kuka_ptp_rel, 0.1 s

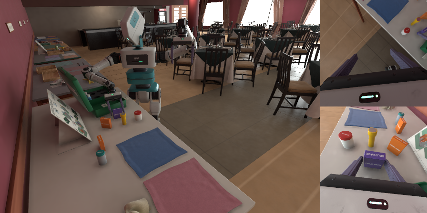R joints 72 42 -90 102 33 -42 55, 621 -88 841, 70 37 -61, 47 -88 1, 84. L joints 129 57 -87 78 -83 112 -157, 486 400 1189, 31 0 -95, 0 -100 0, 128. Torso joints 302. Base. Camera 1729 348 1500, -87 -8 -48, -8 100 -3

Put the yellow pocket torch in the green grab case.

R: PTP_REL {A1 1.51, A2 0.78, A3 0.43, A4 1.41, A5 2.33, A6 -1.24, A7 -0.90}
